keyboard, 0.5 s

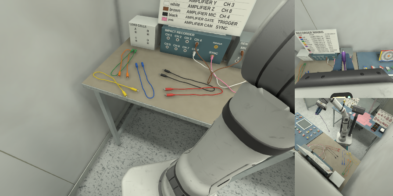R 425 -101 372, 27 54 80, 95 0 -31, 11. Base. Head -10 49. Camera 475, 0 76 65, 100 0 0

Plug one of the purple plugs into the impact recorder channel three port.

> a34 f121 w43 k12 e3 j4 x11
